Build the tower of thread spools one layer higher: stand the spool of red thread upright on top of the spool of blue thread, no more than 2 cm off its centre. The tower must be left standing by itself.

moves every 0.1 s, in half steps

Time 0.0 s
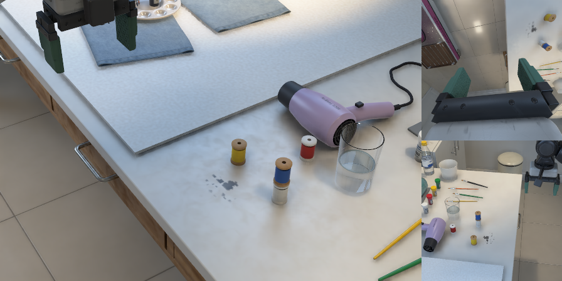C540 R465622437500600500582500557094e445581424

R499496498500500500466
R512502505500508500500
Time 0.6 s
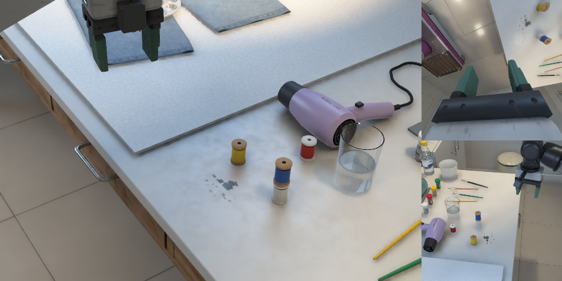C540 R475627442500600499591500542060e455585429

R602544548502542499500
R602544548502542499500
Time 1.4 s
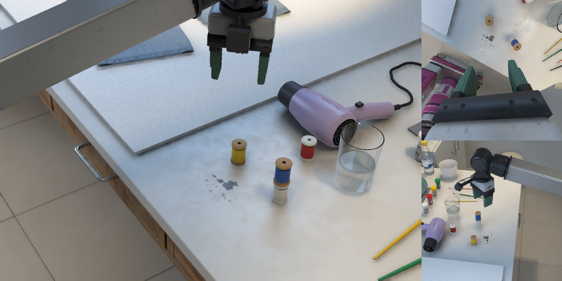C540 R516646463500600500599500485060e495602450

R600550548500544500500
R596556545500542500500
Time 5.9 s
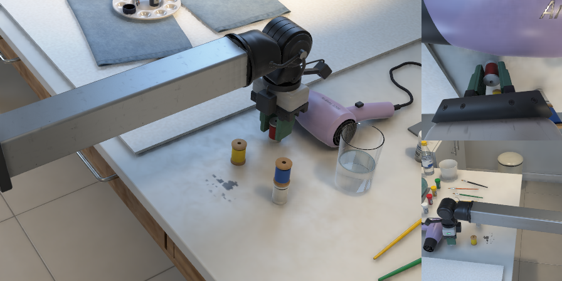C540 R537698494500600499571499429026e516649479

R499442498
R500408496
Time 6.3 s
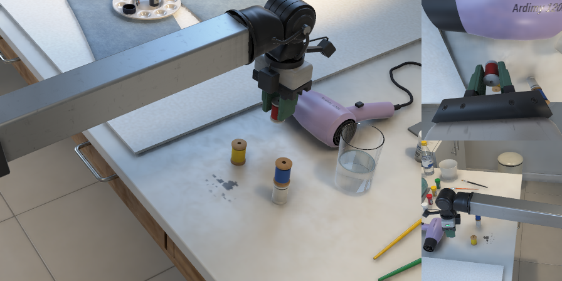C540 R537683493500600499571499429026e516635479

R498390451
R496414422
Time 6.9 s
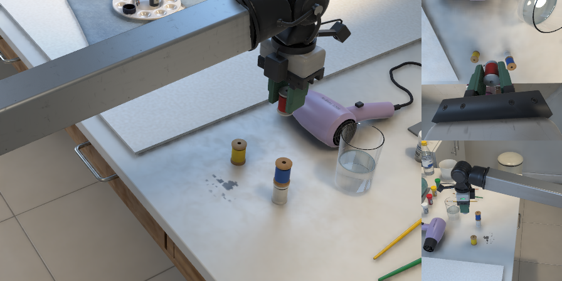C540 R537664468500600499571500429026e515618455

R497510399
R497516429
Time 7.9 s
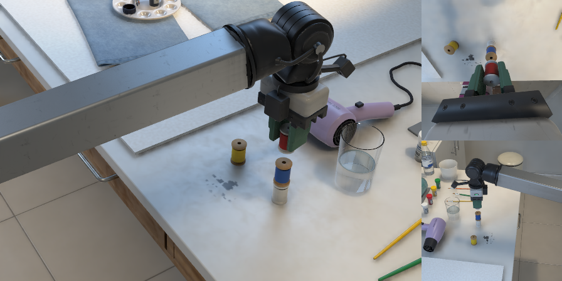C540 R536669452500600499571499429026e514623440

R499502498
R500516500
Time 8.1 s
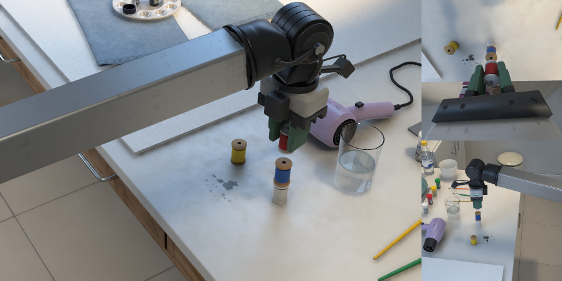C540 R536669452500600499571499429026e514623440

R498524501
R498526501
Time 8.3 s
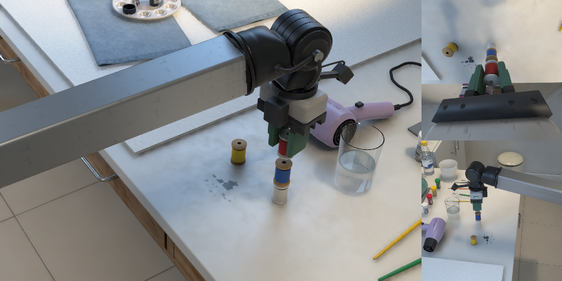C540 R536673452500600499571499429026e514625441

R497518499
R499512498
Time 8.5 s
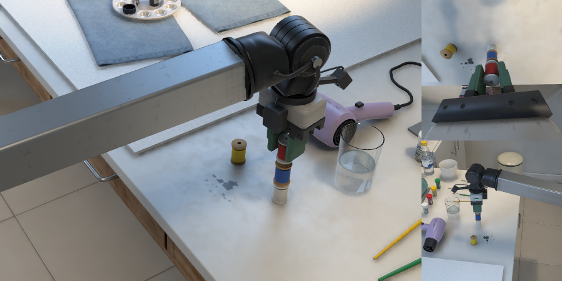C540 R536675453500600499571499429026e514628441

R499506498
hold
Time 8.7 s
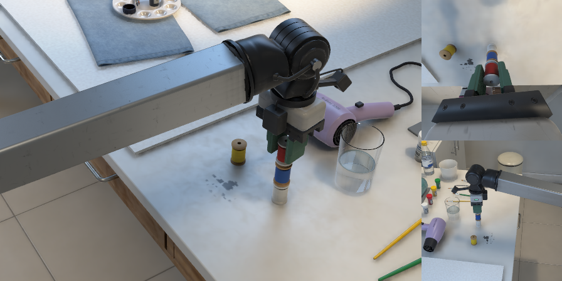C540 R536676453500600499571499429026e514629441

hold
hold
R499496498502500499534
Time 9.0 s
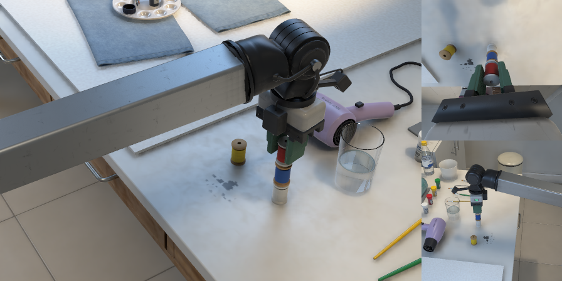C540 R536676453500600499571499429026e514629441

hold
hold
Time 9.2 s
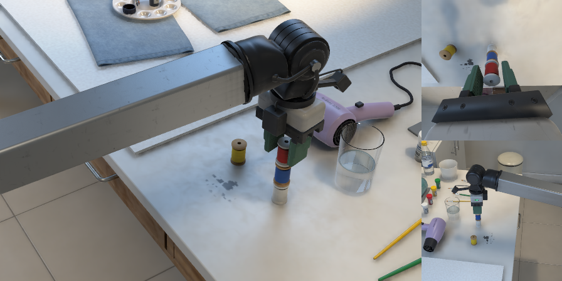C540 R536676453500600500571500429054e513629441

hold
hold
hold
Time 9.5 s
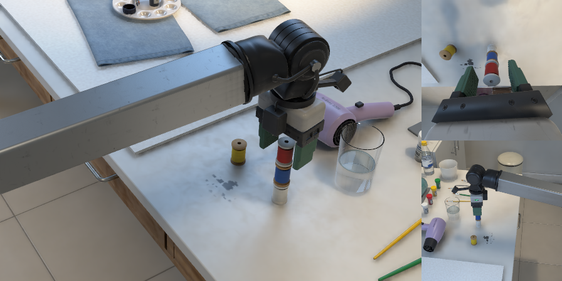C540 R536676453500600500571500429060e514629441

R499486498
R499472498
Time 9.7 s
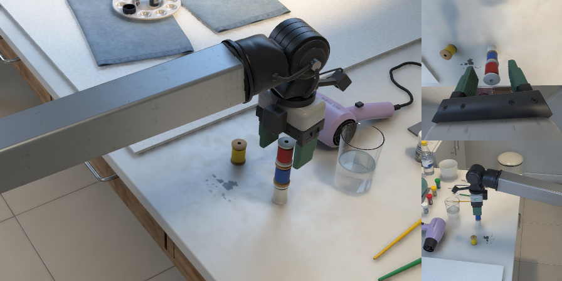C540 R536675453500600500571500429060e514629441

R497448499
R497426499
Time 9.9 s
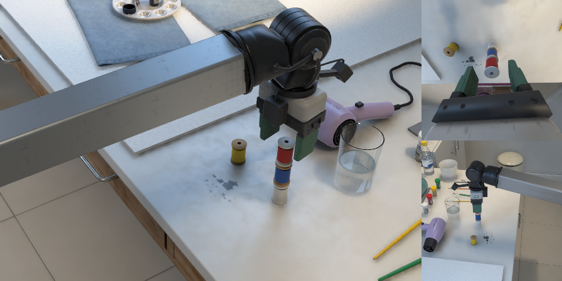C540 R536669453500600500571500429060e513625441

R496412497
R498410497
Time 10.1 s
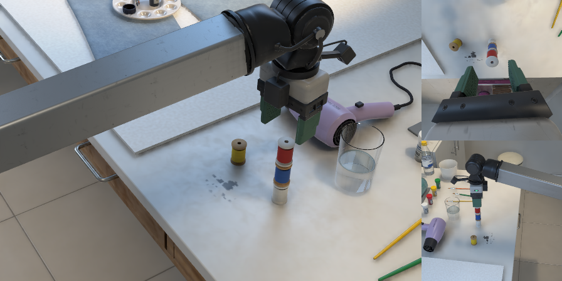C540 R536661453501600500571500429060e513617441

R501422497
R501442497
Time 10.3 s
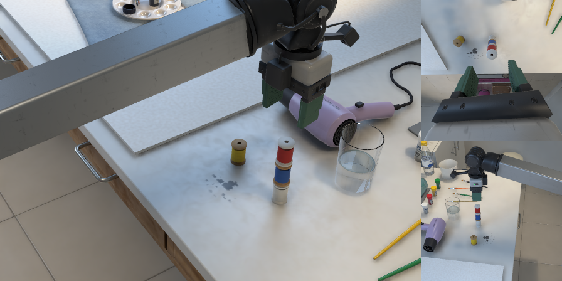C540 R536654453500600500571500429060e513610441

R499464498
hold
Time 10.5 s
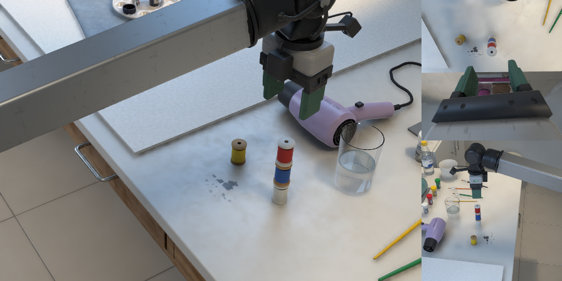C540 R536651452500600500571500429060e513606441

R499494498
hold
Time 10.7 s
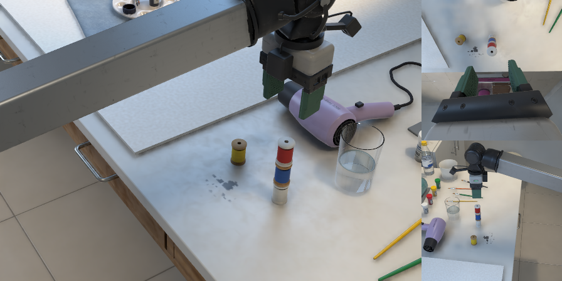C540 R536651452500600500571500429060e513606441

hold
hold
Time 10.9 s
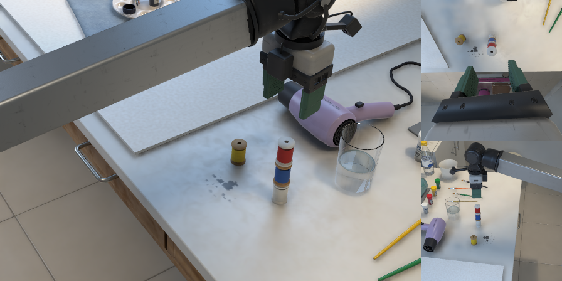C540 R536651452500600500571500429060e513606441

hold
hold
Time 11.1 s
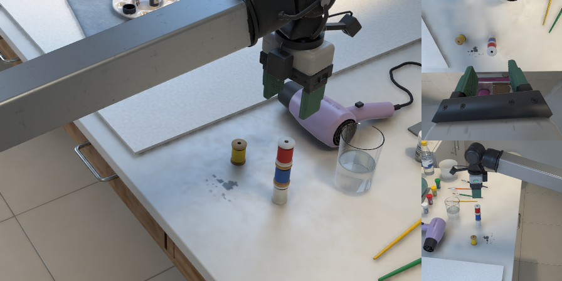C540 R536651452500600500571500429060e513606441

hold
hold
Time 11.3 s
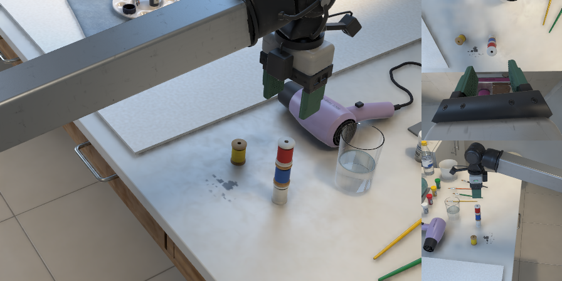C540 R536651452500600500571500429060e513606441

done
